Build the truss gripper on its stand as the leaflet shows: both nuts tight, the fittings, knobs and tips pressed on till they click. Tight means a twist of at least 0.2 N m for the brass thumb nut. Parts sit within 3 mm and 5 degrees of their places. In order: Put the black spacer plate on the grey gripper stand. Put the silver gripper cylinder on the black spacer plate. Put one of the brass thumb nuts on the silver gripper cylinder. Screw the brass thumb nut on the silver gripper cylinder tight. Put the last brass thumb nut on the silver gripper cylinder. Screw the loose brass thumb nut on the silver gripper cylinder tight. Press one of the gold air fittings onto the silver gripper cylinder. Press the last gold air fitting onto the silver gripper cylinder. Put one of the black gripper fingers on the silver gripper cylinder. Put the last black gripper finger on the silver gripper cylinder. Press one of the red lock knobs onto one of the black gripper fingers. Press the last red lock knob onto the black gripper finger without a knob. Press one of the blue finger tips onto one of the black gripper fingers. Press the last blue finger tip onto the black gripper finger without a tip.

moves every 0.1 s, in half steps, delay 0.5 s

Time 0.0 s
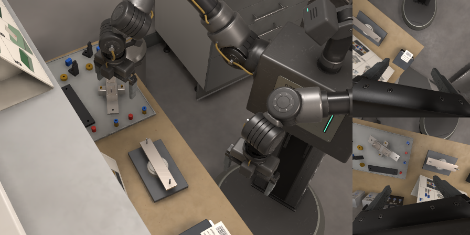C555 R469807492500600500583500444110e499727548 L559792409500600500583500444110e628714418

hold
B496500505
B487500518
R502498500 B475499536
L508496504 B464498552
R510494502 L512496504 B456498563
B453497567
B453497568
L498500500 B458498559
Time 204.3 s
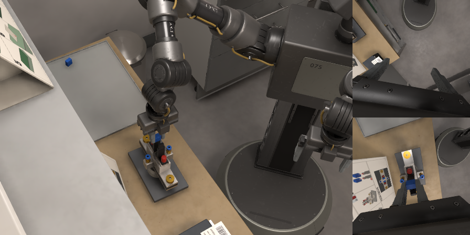C555 R501830462500600500588500548022e499735520 L607792423500600500597500475110e669714454

hold
hold
hold
R499498502
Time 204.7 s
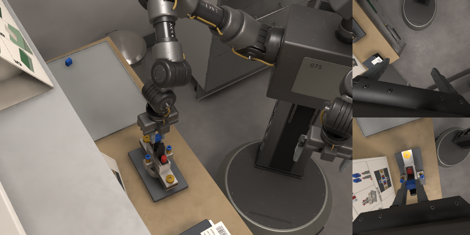C555 R500830462500600500588500548022e499735520 L607792423500600500597500475110e669714454

hold
hold
hold
R500498500502500501514
R500498500502500501509
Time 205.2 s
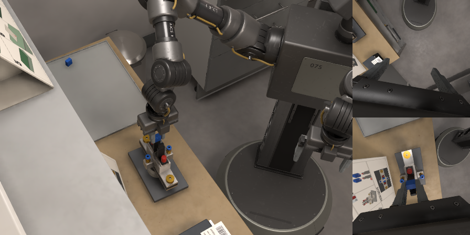C555 R500830462500600500588500548022e499735521 L607792423500600500597500475110e669714454

hold
hold
hold
hold
R499470502
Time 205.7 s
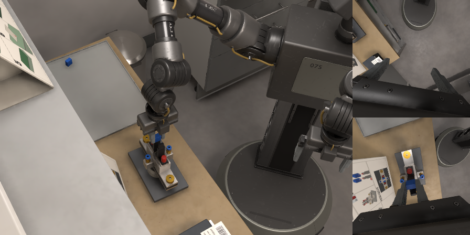C555 R500830462500600500588500548029e499735520 L607792423500600500597500475110e669714454

R494444509
R475440537500498500500
R454462568500496500505
R438496589500492500500
R429524595500492500500
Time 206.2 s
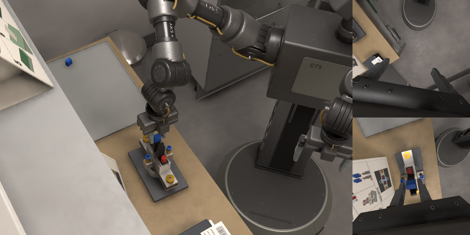C555 R500829463500600500588500548031e500734521 L607792423500600500597500475110e669714454

R426538596502492501500
R426540596502490501500
R429536595502490501500
R429534595501490502500
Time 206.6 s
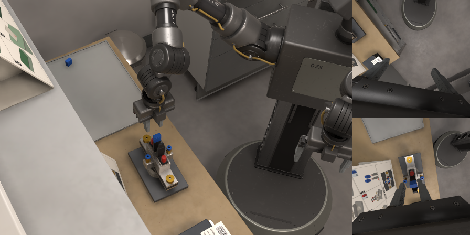C555 R494819471500600500587500549031e500733534 L608792423500600500597500475110e669714454

R427534594501490502500
R425536592501490502500e504516547
R425536593502490501500
R427532594502488501500
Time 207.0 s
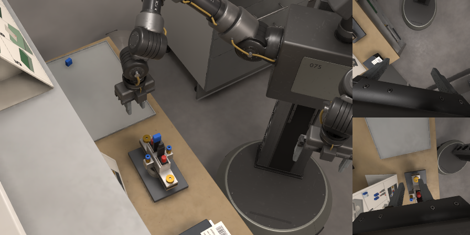C555 R480826490501600500584499555036e495741550 L607792423500600500597500475110e669714454

R429530594499488502500
R429530594499488502500
R429534593501490502500
R430538591501490502500
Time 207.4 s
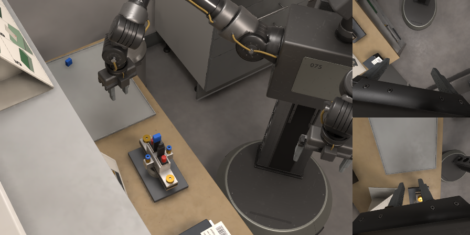C555 R467832506501600500580500560036e495745558 L607792423500600500597500475110e669714454

R428538588501490502500
R427534592501490502500
R426534596502490501500
R426534596502490501500
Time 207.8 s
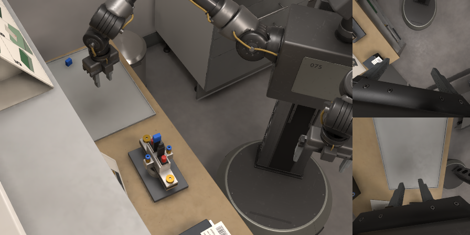C555 R451840527501600499574500567036e496749565 L607792423500600500597500475110e669714454

R427534592501492502500
R433532587501492502500
R441534579501494502500
R451536565501494502500
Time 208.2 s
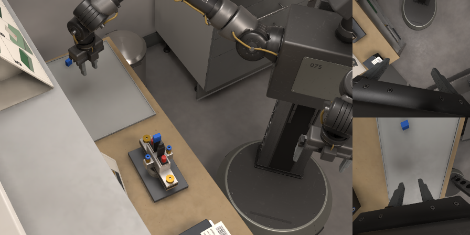C555 R437847545501600500570500572036e492755564 L607792423500600500597500475110e669714454

R465542544
R479542525
R491530512502498501500
hold
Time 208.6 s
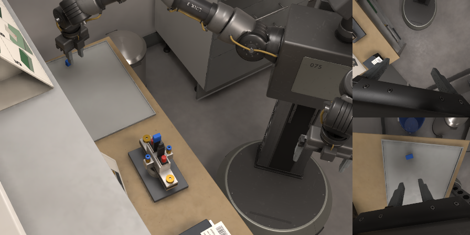C555 R423854562501600500565499576036e486767558 L607792423500600500597500475110e669714454

hold
R501498498499500502500
hold
hold
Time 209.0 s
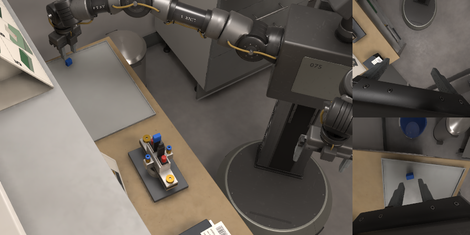C555 R417862570500600500564500577036e483778555 L607792423500600500597500475110e669714454

hold
hold
R498518499500498500500
R496538499498496499500
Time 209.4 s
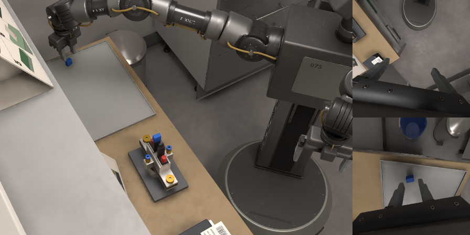C555 R417862571500600501563500577036e483778556 L607792423500600500597500475110e669714454

R496546499
R496536501500498500500
R498520501
R502508501
hold
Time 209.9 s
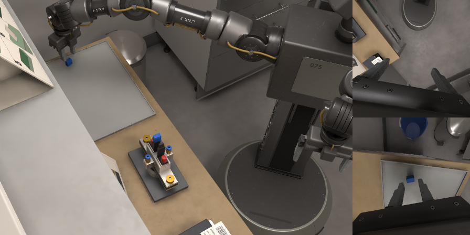C555 R417864570500600500563500578036e482781555 L607792423500600500597500475110e669714454

hold
hold
R500500500500500500475
R500498500
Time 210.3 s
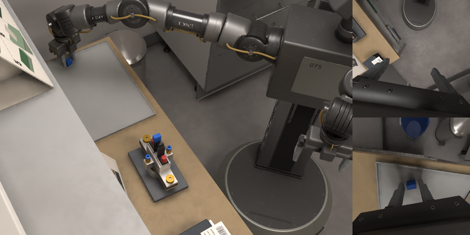C555 R416871571500600500562500579036e482786554 L607792423500600500597500475110e669714454

hold
hold
hold
R500500500
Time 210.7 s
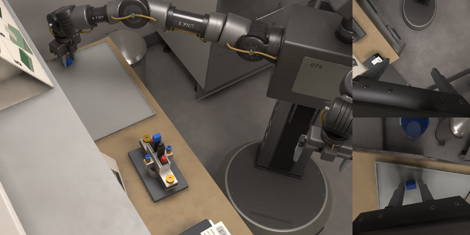C555 R416871571500600500562500579036e482786555 L607792423500600500597500475110e669714454

hold
hold
hold
R511478489500494500500
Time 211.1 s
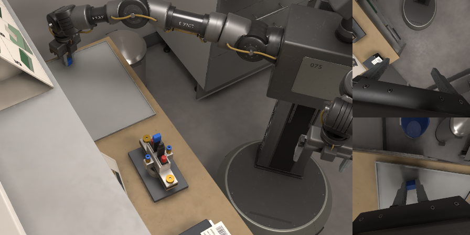C555 R416871570500600500562500579022e482786555 L607792423500600500597500475110e669714454

R522456471500486500500
R542442445500474500500
R560446423500464500500
R570450411500454500500
R571454407499448498500
R567456408499444498500
R566458410499442498500
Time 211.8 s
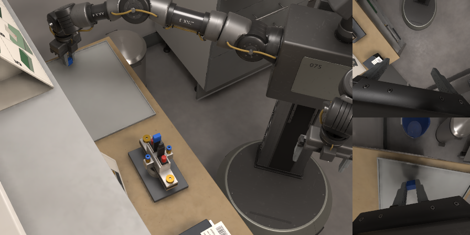C555 R418866567500600500557500582022e484774557 L607792423500600500597500475110e669714454

R568458409501438498500
R573456408501434498500
R573458408499432498500
R572458410498432499500
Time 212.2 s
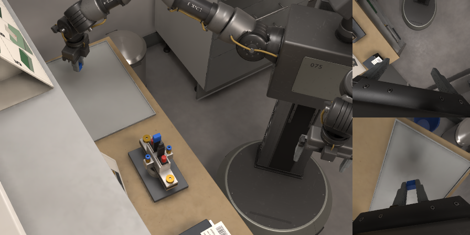C555 R432856550499600501527500596022e490756560 L607792423500600500597500475110e669714454

R569458413499430498500
R569454415499430498500e529446462
R569452413499428498500
R570452411500428500500
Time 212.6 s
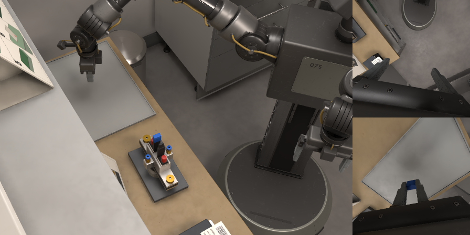C555 R445847532499600501484499599022e496744557 L607792423500600500597500475110e669714454

R570452409500428500500
R573454408499430498500e515476467
R571456405499432498500e499496479
R571456405499432498500e490506476
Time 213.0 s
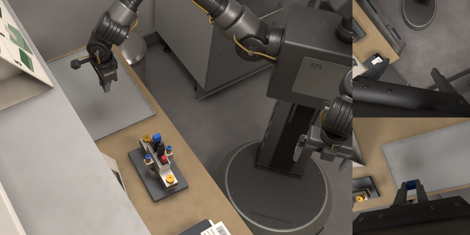C555 R458840517500600501445499583022e500736552 L607792423500600500597500475110e669714454

R570458409501434498500e494502463
R570458409501438498500e498498454
R571458407500440500500e500498446
R570458409500444500500e499498442
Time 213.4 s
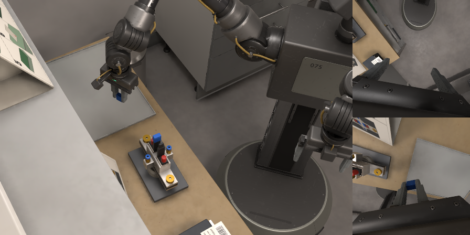C555 R474829496499600500409499541022e505728543 L607792422500600500597500475110e669714454

R567464413499450498500e501500436
R562476417499456498500e495508434
R548506432499464498500e487522441
R532534453500472500500e484526452
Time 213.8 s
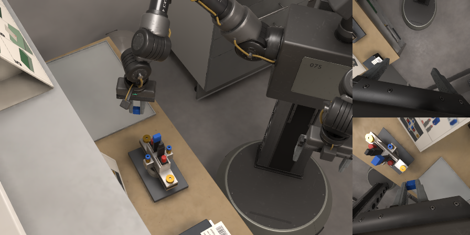C555 R488821478499600500400499497022e504727534 L607792423500600500597500475110e669714454

R515546475500480500500
R506540491498488499500
R502524501498494499500
hold
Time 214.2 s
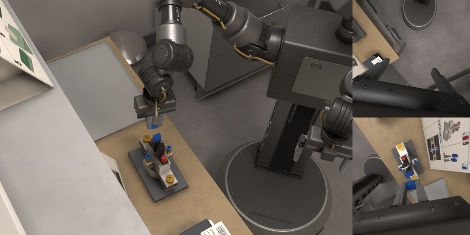C555 R501815461500600500407500464022e504728521 L607792423500600500597500475110e669714454

hold
hold
hold
R500502500
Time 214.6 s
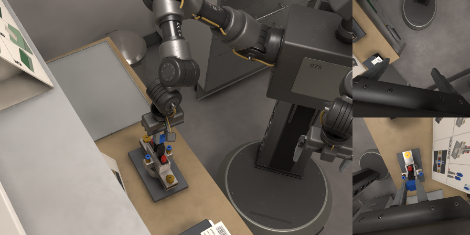C555 R504823456500600500412500453022e501732516 L607792422500600500597500475110e669714454

R500506500
R500510500500502500500
R500512500
R500512500
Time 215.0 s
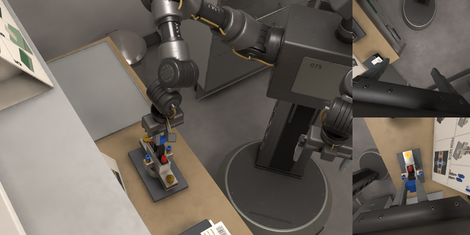C555 R504823456500600500412500452022e501732516 L607792423500600500597500475110e669714454

R500512500
R502510501
R500510500
R500510500
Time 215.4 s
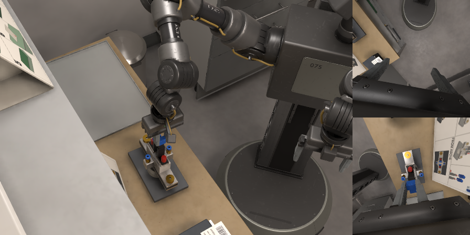C555 R504824456500600500412500453022e501733516 L607792423500600500597500475110e669714454

R500512500
R500512500
R500512500
R502512501
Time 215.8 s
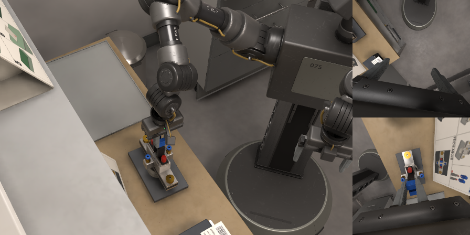C555 R504827456500600500412500453022e500734515 L607792423500600500597500475110e669714454

R501514502
R500500500
hold
hold
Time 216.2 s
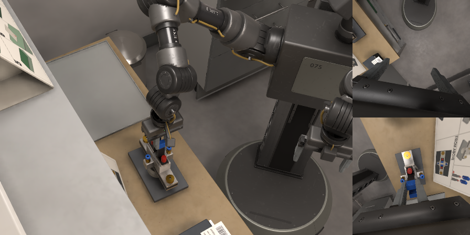C555 R503829456500600500412500453022e499735514 L607792423500600500597500475110e669714454

hold
hold
hold
hold
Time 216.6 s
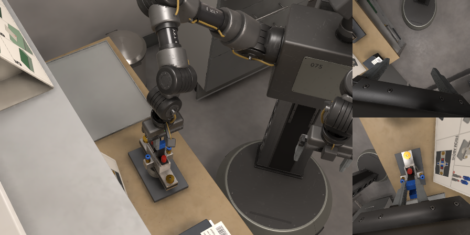C555 R504830456499600500412499453022e499735515 L607792423500600500597500475110e669714454

R500498500
hold
hold
hold
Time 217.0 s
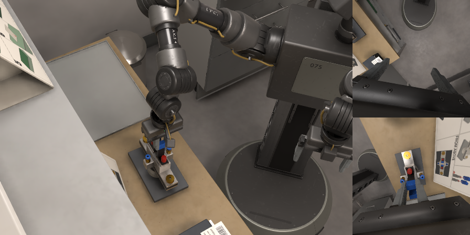C555 R504830456500600500412500453022e499735514 L607792423500600500597500475110e669714454

hold
R502498501500500500514
R502498501500500500509
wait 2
R499498502
hold
R500500500
hold
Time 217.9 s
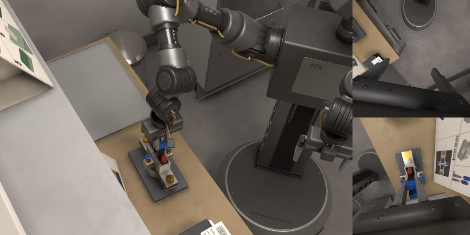C555 R504829456500600500412500453031e499735515 L607792423500600500597500475110e669714454

hold
hold
R500476500
R503452503
R518430511
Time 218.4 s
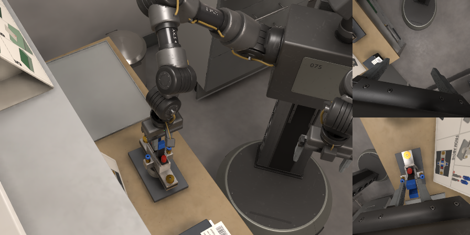C555 R504829456500600500412500453031e499735515 L607792423500600500597500475110e669714454

R537428523
R551438533
R558454537502500499528
R555468534
R545476527
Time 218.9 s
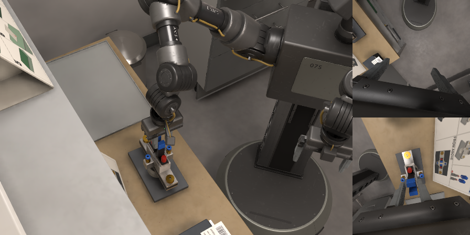C555 R504823457500600500412500453031e502731518 L607792423500600500597500475110e669714454

R528488518500500500500
hold
hold
hold
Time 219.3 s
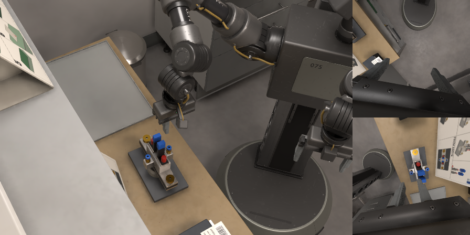C555 R513813462500600500412500453031e505726523 L607792423500600500597500475110e669714454

hold
hold
hold
hold
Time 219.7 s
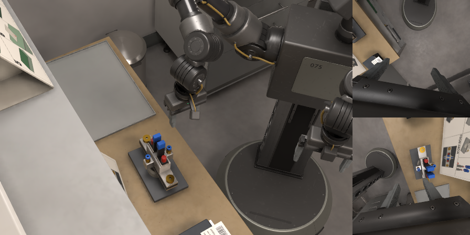C555 R519810466500600500412500453059e507724527 L607792423500600500597500475110e669714454

hold
hold
hold
hold
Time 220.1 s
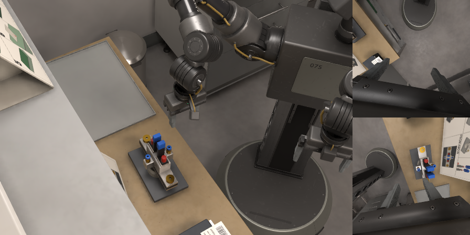C555 R519810466500600500412500453059e507724527 L607792423500600500597500475110e669714454

hold
hold
hold
hold
